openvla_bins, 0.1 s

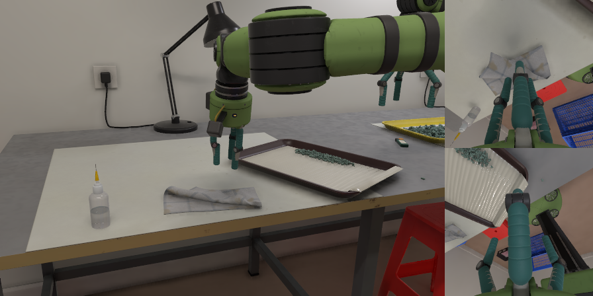R 412 -99 865, -1 96 28, 94 -9 32, 102. L 11 23 804, -4 88 48, 99 -4 16, 33. Camera 1077, 1 -96 -28

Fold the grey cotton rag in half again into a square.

128 128 128 128 128 128 255 124 127 131 124 115 119 83
